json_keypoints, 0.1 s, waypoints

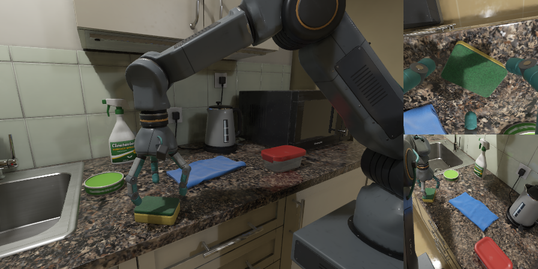R 341 473 74, 0 0 -100, 62 79 0, 97, tips 0 -57 146, 49 28 147, -49 28 147. Camera -73 582 297, 86 -47 -22, -48 -88 -2
{"arm": {"points": [340.6, 473.0, 193.8, 304.5, 427.0, 73.7, 376.8, 519.2, 73.9], "thumb": [0.0, -56.7, 146.3], "index": [49.1, 28.1, 146.8], "middle": [-49.0, 28.2, 146.8]}}

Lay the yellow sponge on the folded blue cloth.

{"arm": {"points": [341.8, 473.3, 154.0, 305.8, 427.2, 33.8, 377.9, 520.1, 34.2], "thumb": [0.0, -56.1, 146.6], "index": [49.4, 28.2, 146.8], "middle": [-49.3, 28.3, 146.8]}}
